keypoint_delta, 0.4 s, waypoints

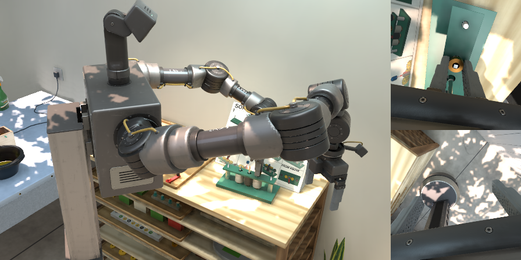R 354 656 869, 0 100 0, 30 0 -95, 110. L 278 927 1366, 0 100 0, -48 0 -88, 22. Base. Camera 1029, 1 47 88, 100 -2 0

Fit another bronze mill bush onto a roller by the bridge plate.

R500500500 L499504500506500508498500492 B500500500
